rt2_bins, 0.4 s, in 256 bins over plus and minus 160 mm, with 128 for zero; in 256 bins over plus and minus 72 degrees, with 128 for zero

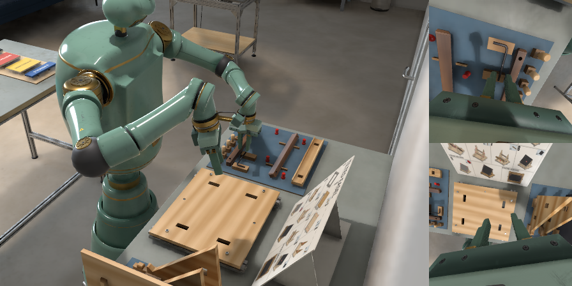R 472 -279 315, 26 5 -97, 27 -96 2, 45. L 430 175 66, 0 0 -100, -100 10 0, 19. Base. Camera 753 -1193 1037, -25 79 -56, 95 32 2

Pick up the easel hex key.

0 128 128 128 128 128 128 151 126 125 104 128 127 127 210 128 128 128
